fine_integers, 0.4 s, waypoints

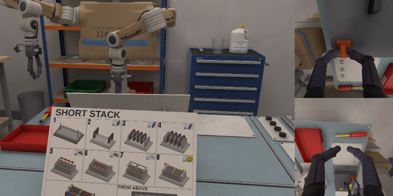R 344 -332 225, 0 0 -100, -100 0 0, 15, tips 0 -16 146, 0 15 146. L 252 46 92, -3 -1 -100, 100 1 -3, 7, tips 0 11 144, 0 -12 146. Base. Camera 1538 319 537, -94 -9 -32, -10 100 1
34402,-33173,22463,-22240,22174,92,1492,0,-1627,14560,0,1526,14609,25210,4607,9178,-21956,-22269,525,687,0,1098,14437,0,-1250,14582,0,0,0

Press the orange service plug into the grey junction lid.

34375,-33176,22477,-22240,22175,96,1505,0,-1643,14564,0,1479,14600,25188,4597,8173,-21968,-22290,521,0,0,-1512,12932,0,2943,11584,2,-4,0
